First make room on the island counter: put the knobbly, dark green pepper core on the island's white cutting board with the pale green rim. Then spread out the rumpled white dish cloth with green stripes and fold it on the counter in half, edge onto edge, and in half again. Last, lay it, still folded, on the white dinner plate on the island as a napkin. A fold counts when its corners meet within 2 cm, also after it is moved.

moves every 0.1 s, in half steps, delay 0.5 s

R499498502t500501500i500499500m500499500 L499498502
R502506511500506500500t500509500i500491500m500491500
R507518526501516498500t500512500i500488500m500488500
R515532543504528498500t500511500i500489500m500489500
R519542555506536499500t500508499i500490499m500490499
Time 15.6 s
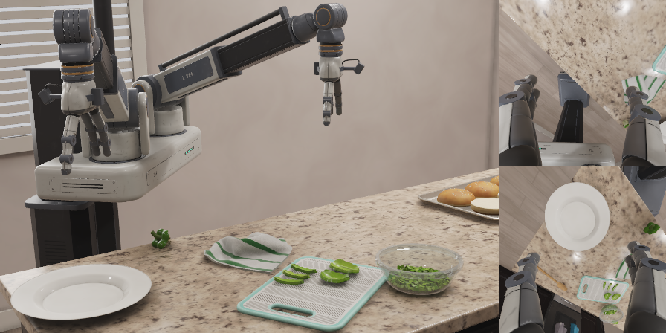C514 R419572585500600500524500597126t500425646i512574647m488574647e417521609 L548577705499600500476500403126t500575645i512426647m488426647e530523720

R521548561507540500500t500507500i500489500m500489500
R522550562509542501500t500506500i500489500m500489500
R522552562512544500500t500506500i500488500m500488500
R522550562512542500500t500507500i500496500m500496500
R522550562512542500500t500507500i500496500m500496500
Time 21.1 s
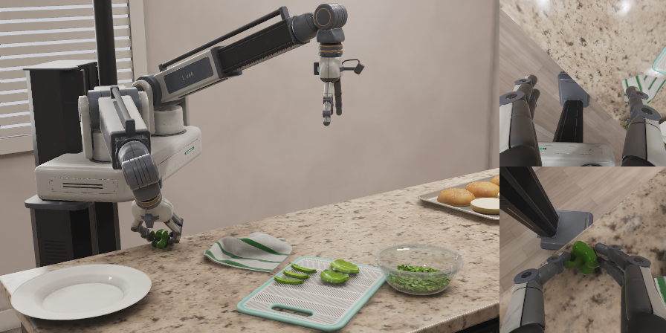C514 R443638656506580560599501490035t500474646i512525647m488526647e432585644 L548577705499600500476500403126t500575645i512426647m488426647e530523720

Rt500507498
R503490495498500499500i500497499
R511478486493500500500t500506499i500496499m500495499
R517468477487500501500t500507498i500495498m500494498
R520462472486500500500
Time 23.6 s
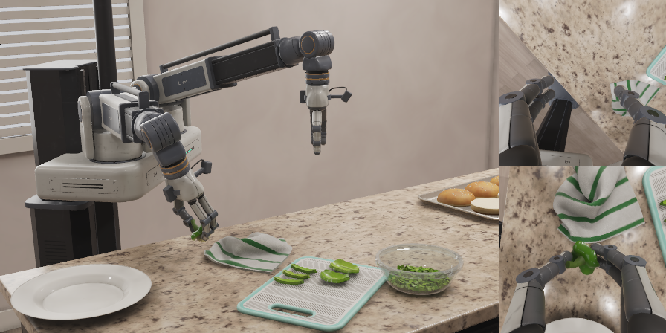C514 R470622623529593522566498425028t500476645i512519646m488524646e443567634 L537594688499600500489500401087t500556646i512452647m488452647e521536708

R571504422501552484500 L466546452500490500500t500491500i500504500m500504500
R570508424505552482500 L468546453500490500500t500489500
R569512425504552479500 L468546453500488500500t500494499i500506499m500506499
R563518431504552479500 L468546453498488499500t500498500i500501500m500501500
R554528442504548479500 L466546452498490499500t500496499i500503499m500503499
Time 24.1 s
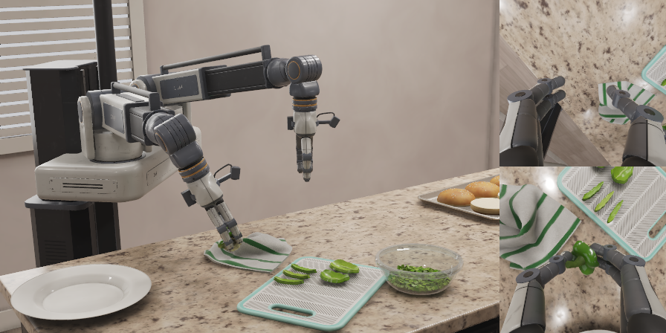C514 R488621603543590502521492403028t500476645i512519646m488524647e450567626 L528607675500600501499501400060t500544646i512466647m488466647e514548696

R536538462502530485500 L469544456500490500500t500497500i500499500m500499500
R519546481 L471540460500490500500i500499500m500499500
R506540494 L477530469498492499500
R500530500t500507498i500496499m500493498 L484520480
R498516503t500502499i500499499m500498499 L491508492499498502500
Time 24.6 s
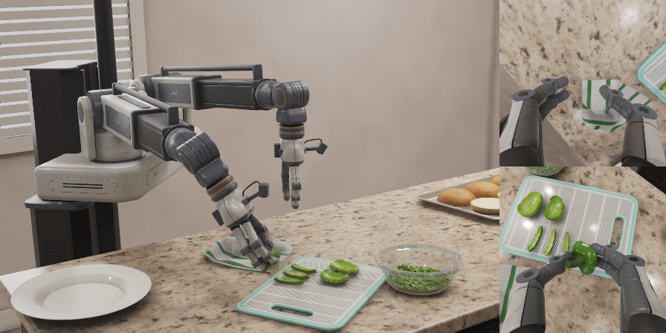C514 R506625582554582483473498404028t500476645i512519647m488524647e461573616 L520620662500600501509501400046t500534645i512471646m488471646e507559684

Rt500499500i500501500m500501500
Rt500498500i500502500m500502500 L499498502
Rt500497500i500503500m500503500
Rt500496500i500505500m500504500
Rt500490500i500515500m500510500
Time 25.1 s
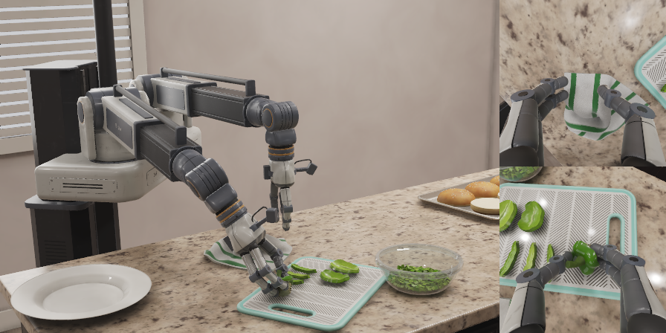C514 R511635578557580479464500407028t500476645i512519646m488524647e464584613 L514629653500600501516501401043t500531645i512471646m488471646e502567675

Rt500490500i500515500m500507500
Rt500495500i500510500m500504500
Ri500502500
Rt500502500
hold
hold
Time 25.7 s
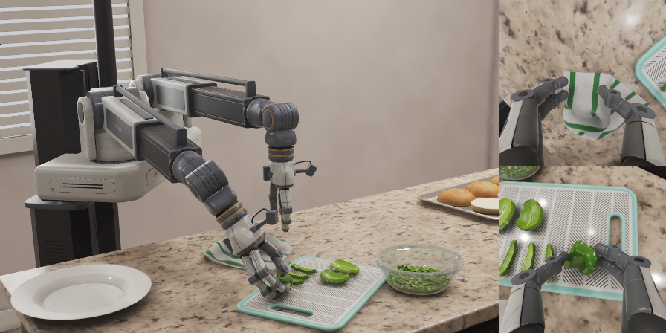C514 R510636578556580479464500407044t500468645i512528646m488531647e464584614 L514630653499600501516501401043t500531645i512471646m488471646e502568675

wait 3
L500496504
R500496504 L500494504
hold
L498496503
hold
hold
R486472507
R473450513t500503500i500497500m500497500
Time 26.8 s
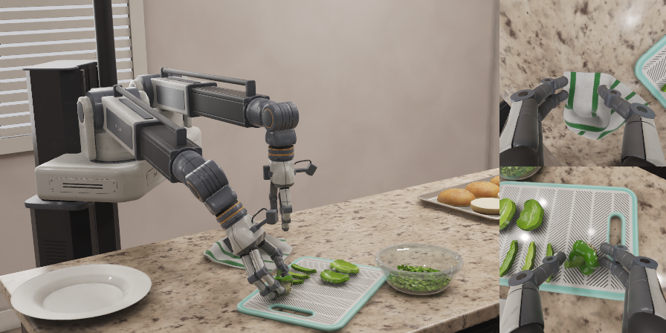C514 R510636578556580479465500407050t500466645i512533646m488533647e464584614 L514629653499600501516501401043t500531645i512471646m488471646e502568675

R467438526501500503500t500504500
R469442542505502508500t500502500
R483462567511504524500t500505499i500496499m500496499
R498486589516504539500t500500501i500499500m500499500
R508500600519506545500t500499500
R511508602519506545500
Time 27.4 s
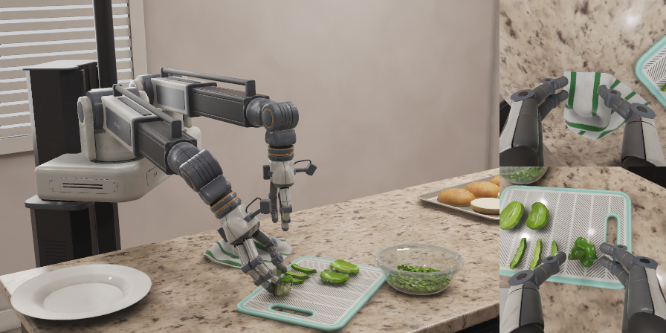C514 R507629580556580479464500407048t500467645i512532646m488532647e462580615 L514629653499600501516501401043t500531645i512471646m488471646e502568675

R512512600519506545500t500499500
R512512596518506542500
R510510580513506535500
R507506559510504525500
R503502533506502513500
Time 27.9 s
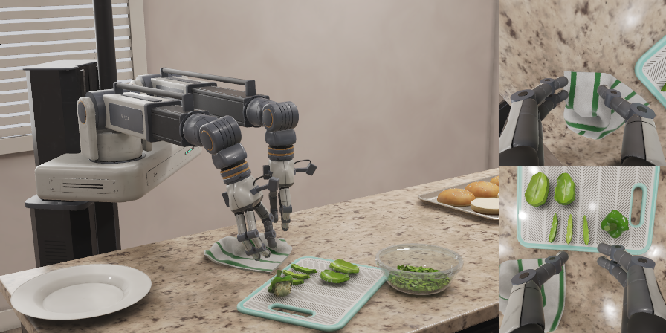C514 R504624600531594487460501408043t500469646i512530646m488530646e469568628 L514629653499600501516501401043t500531645i512471646m488471646e502568675

hold
hold
hold
hold
R502518501t500501500 L499516502
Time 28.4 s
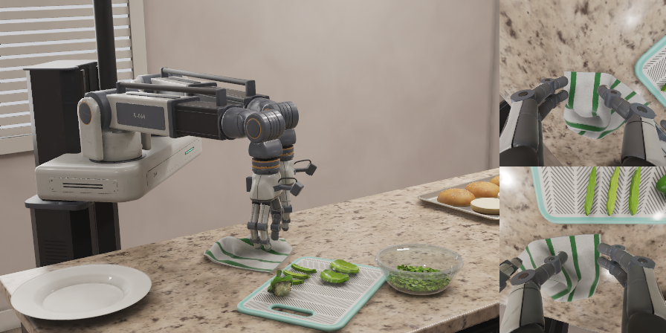C514 R506627621500600498456499410044t500469646i512530646m488530647e487567640 L514629653499600501516501401043t500531645i512471646m488471646e502568675

R504538500500498500500t500504499i500497500m500497500 L497536501499502497500t500496500i500502500m500502500
R504546500t500501500i500500501m500499500 L497546501t500500501i500499500m500499500
R503542502i500499500 L496542502t500500501i500500501m500500501
R501532503i500501500 L498532503t500501500
R499522502 L499522502
R499508502 L499510502i500501500m500501500
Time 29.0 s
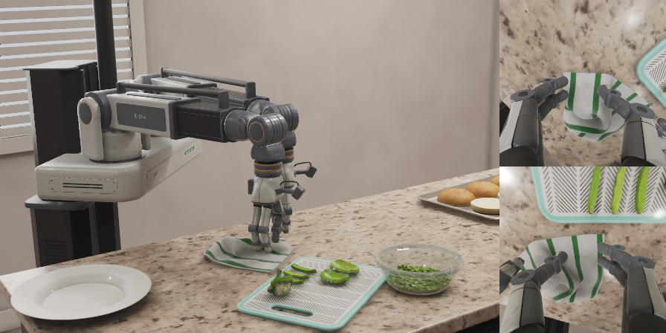C514 R506631621500600499456499410044t500469646i512530646m488530647e489569640 L514632653500600501516501401043t500531645i512471646m488471646e502569675

hold
hold
L497502508
L498502515i500500499
L497502519m500499500
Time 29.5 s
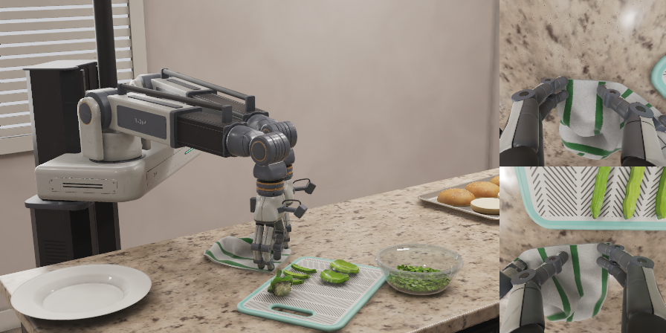C514 R507639621500600499457499410041t500470645i512529646m488528646e490577640 L513641653501600501515501401042t500530646i512471647m488471647e501577675

L498502522
Rm500501501 L497502519
Ri500501501 L499502516i500498501m500497501
L500502512i500498501
Ri500502501 Lt500496500m500496501
Rt500504500i500497500m500496500 Lt500495499i500502500m500501500
